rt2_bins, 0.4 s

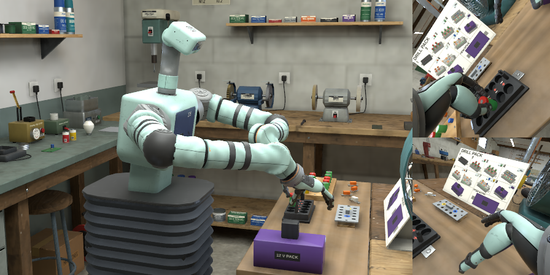R 559 -234 97, -9 50 -86, 99 17 0, 81, tips 13 -10 103, 18 89 104, 3 90 105. L 483 -48 63, 1 5 -100, -100 1 -1, 14, tips 13 -26 104, 18 -50 105, 3 -53 105. Base. Camera 727 -1658 542, -31 93 -18, 95 31 0

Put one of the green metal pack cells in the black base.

0 128 128 128 128 128 128 0 128 128 128 128 128 128 128 128 128 128 128 120 128 128 128 255 128 128 128 128 128 128 128 128 128 128 128 128
